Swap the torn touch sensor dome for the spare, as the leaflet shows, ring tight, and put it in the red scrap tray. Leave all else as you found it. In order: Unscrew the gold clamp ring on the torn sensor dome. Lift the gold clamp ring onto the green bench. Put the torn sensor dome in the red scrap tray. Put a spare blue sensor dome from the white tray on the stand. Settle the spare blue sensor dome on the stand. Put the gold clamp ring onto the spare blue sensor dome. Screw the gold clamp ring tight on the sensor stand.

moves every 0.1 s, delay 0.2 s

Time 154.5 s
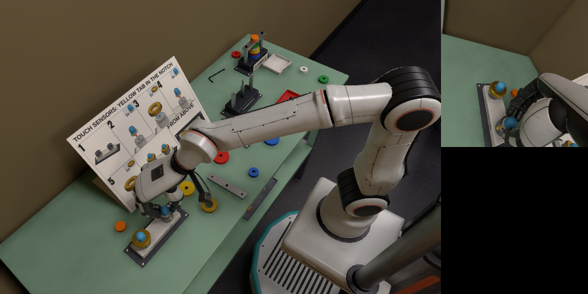C555 R450705342501600499402500481025t521541677i534587678m509587678r486559584l469558576e579607350

Rt500495500r500500503
Rr500500503l500500502
Rr500500503l501500502
Rr500500503l501499502
Rr500500503
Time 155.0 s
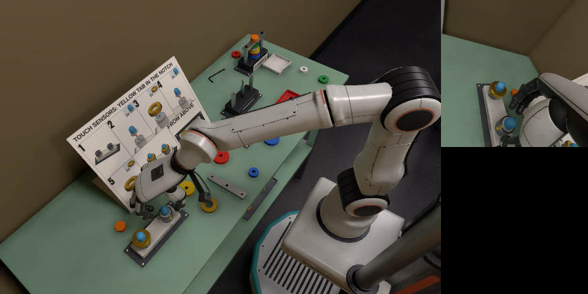C555 R450705342500600499402500481057t521527677i534605678m509606678r486558589l469557581e579607350

Rr500499502
Rr500499502l501499501
R501498500
hold
R501498501
hold
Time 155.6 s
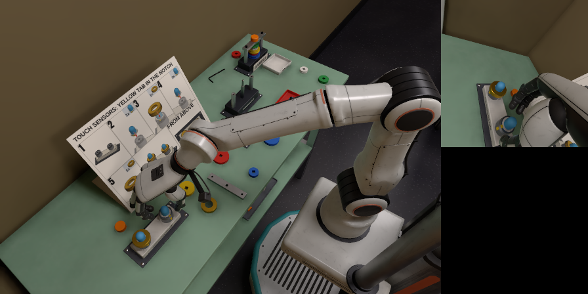C555 R450705342501600499402500481057t521528677i534605678m509606678r486557594l470556584e580607350

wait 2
R501497500500499500500
R501494500500498500500
R502490501500497501500
R502488501500497501500
R502487501500497500500
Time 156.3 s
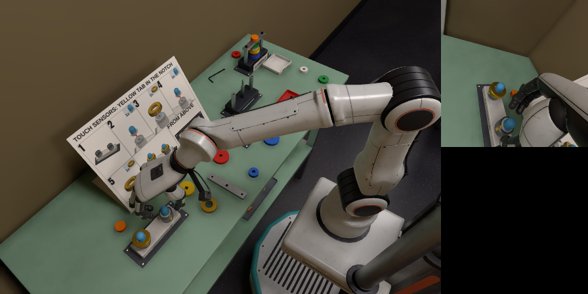C555 R450704342500600500402500480057t521528677i534605678m509606678r486557594l470556584e580607350

R502488500499496499500
R501490500499497500500
R501493501500498500500
R501496501
hold
